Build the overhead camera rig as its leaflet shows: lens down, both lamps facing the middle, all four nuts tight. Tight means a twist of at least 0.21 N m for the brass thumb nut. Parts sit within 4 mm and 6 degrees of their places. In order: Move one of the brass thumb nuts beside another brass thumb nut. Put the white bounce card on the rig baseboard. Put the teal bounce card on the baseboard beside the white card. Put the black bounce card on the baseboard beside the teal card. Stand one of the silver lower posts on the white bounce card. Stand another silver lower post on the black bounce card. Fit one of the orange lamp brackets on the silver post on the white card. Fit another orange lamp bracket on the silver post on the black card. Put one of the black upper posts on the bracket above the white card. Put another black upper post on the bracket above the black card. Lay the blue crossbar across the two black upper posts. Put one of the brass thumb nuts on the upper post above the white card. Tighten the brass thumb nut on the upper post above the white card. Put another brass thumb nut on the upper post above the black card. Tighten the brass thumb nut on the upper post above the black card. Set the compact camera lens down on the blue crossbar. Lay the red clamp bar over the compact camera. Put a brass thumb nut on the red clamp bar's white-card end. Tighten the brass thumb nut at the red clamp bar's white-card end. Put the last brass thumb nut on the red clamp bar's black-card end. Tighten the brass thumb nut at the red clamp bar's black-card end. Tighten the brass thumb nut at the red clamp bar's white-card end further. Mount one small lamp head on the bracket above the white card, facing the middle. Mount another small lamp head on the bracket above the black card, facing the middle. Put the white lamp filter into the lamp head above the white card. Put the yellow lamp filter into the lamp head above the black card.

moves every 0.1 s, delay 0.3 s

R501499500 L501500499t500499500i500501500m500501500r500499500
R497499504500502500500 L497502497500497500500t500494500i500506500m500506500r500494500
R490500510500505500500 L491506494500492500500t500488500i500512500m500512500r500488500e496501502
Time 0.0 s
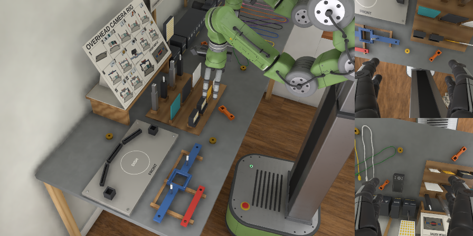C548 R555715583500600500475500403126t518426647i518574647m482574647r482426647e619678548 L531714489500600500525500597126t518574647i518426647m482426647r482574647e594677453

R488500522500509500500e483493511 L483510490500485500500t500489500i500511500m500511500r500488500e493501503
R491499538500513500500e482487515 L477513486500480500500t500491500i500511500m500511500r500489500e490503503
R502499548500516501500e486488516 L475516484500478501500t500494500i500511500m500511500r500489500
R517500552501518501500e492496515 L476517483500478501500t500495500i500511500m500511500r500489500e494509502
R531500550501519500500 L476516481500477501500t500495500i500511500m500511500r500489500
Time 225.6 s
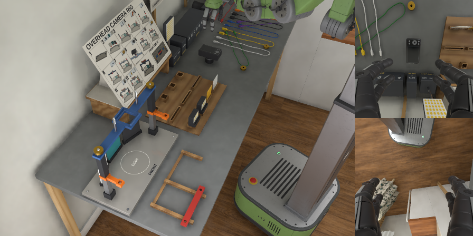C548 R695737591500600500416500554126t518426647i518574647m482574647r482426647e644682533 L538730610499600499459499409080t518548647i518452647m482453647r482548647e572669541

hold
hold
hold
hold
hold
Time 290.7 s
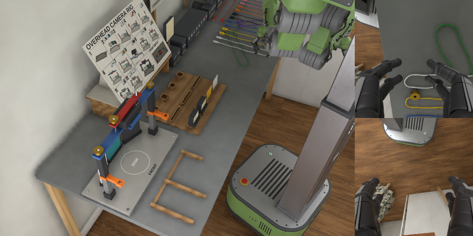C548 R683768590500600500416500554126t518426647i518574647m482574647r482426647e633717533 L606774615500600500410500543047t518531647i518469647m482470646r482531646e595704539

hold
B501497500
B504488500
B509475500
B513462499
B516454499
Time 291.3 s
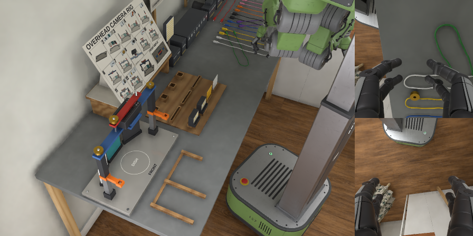C548 R684768591500600500416500554126t518426647i518574647m482574647r482426647e634717535 L606774616500600500410500543047t518531647i518469647m482470646r482531646e596704541

B516452499
B515455499
B512465499
B507479499
L497497494
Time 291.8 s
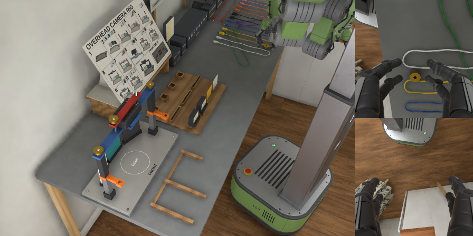C548 R692768609500600500416500554126t518426647i518574647m482574647r482426647e642717552 L614774634500600500410500543047t518531647i518469647m482470646r482531646e604704558

hold
hold
hold
hold
hold
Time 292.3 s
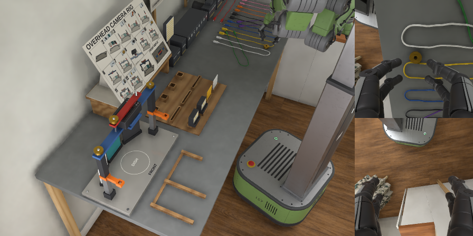C548 R696768618500600500416500554126t518426647i518574647m482574647r482426647e645717561 L618774643500600500410500543047t518531647i518469647m482470646r482531646e608704567

hold
hold
hold
hold
L499505500500499500500
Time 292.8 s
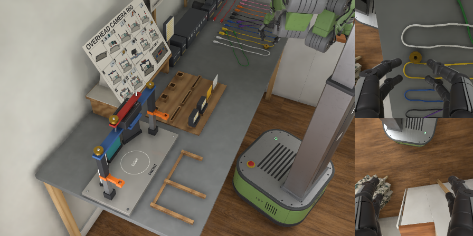C548 R696768619500600500416500554126t518426647i518574647m482574647r482426647e646717561 L619774644500600500410500543047t518531647i518469647m482470646r482531646e608704568

L498511502500498500500
L497515502500497500500
L497516501501497500500t500497500i500503499m500502500r500498500
L499515500t500492500i500509499m500508500r500492500
L500511499t500488500i500512500m500511500r500488500
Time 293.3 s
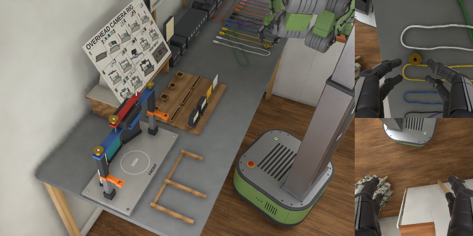C548 R696768618500600500416500554126t518426647i518574647m482574647r482426647e646717561 L618777644500600500409500542047t518531647i518469647m482470646r482531646e608704569

Lt500488500i500511500m500511500r500488500
L500501499t500488500i500511500m500511500r500488500
Lt500499500i500501500m500505500r500495500
Lt500495497i500509496m500505497r500495497
Lt500490495i500517493m500510495r500490495
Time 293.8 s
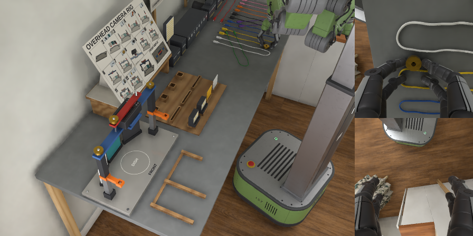C548 R696768618500600500416500554126t518426647i518574647m482574647r482426647e646717561 L617783644500600500408500540026t518520647i518479647m482479646r482521647e608704570

Lt500486494i500522491m500514493r500486493
Li500520492m500510495
Lt500485494i500522492m500507497r500493497
Lm500506498
hold
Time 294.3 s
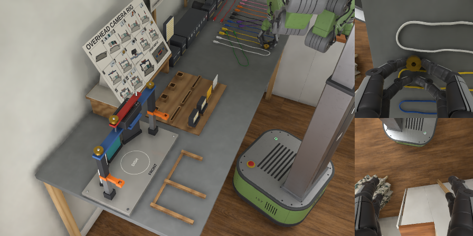C548 R696768618500600500416500554126t518426647i518574647m482574647r482426647e646717561 L617783644500600500408500540023t519519646i518480646m482493641r482506642e608704570

L500497499
L498491498500497500500
L494483495500494500500
L482479484500486500500
L469479474500478500500
L459480465499472500500
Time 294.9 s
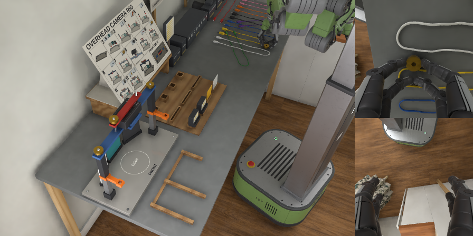C548 R696768618500600500416500554126t518426647i518574647m482574647r482426647e646717561 L617782644500600500408500539022t519519646i518480646m482494642r482506642e607704569

L454479461499469500500
L452479459499468500500
L452480459499468501500
L451481459499468501500
L450481459498468500500
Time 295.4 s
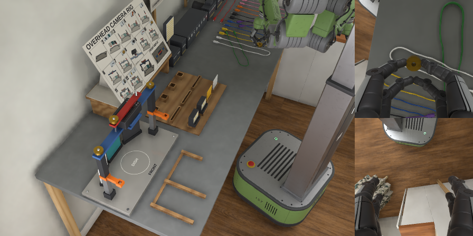C548 R696768618500600500416500554126t518426647i518574647m482574647r482426647e646717561 L598770629500600501400500494022t519519646i518480646m482494642r482506642e599713550

L450480460498467500500
L449479461499467500500
L449480461499468501500
L449481461498468501500
L450480461498468500500
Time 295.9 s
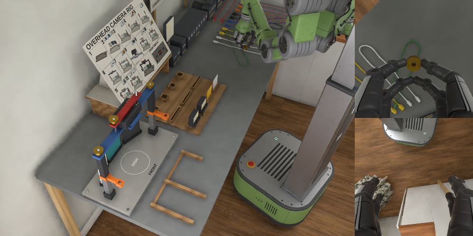C548 R696768618500600500416500554126t518426647i518574647m482574647r482426647e646717561 L573760608500600501420501440022t519519646i518480646m482494642r482506642e593715535

Re500501500 L450479461499468500500e492482489
Re500502500 L449479461499467500500e491476491
L448479461499467501500
L448479461499468501500
L448480461499468501500
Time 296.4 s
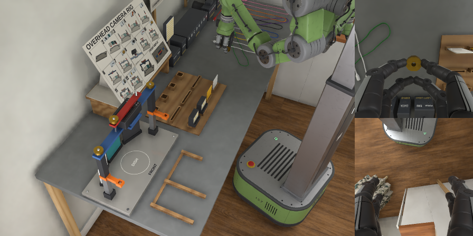C548 R696768618500600500416500554126t518426647i518574647m482574647r482426647e646717561 L550750590500600501459501409022t519519646i518480646m482494642r482506642e590711529

L451480459499468500500
L455481457499468500500
L458478455499468500500
L460477454499468501500
L463476452499468501500
